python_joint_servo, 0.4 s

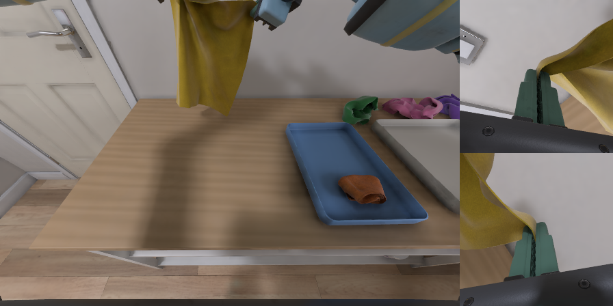R joints 142 25 -79 83 57 -60 -15, 734 -63 1099, 87 29 -41, 49 -31 81, 2. L joints 152 26 -87 84 51 -74 0, 725 136 1145, 93 4 -37, -31 -44 -84, 2. Torso joints 250. Base. Head 0 49. Camera 239 0 1147, 66 0 -75, 0 -100 0
right.servo_j([2.486, 0.428, -1.379, 1.443, 0.991, -1.054, -0.260])
right.gripper.move(0.002)
left.servo_j([2.658, 0.454, -1.512, 1.466, 0.898, -1.288, -0.005])
left.gripper.move(0.002)
torso.move(0.250)
base.move(0.000, 0.000, 0.000)
head.move(0.000, 0.849)

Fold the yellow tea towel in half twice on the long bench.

right.servo_j([2.542, 0.407, -1.385, 1.337, 1.102, -1.085, -0.513])
right.gripper.move(0.004)
left.servo_j([2.641, 0.468, -1.510, 1.408, 1.014, -1.179, -0.323])
left.gripper.move(0.001)
head.move(-0.001, 0.848)
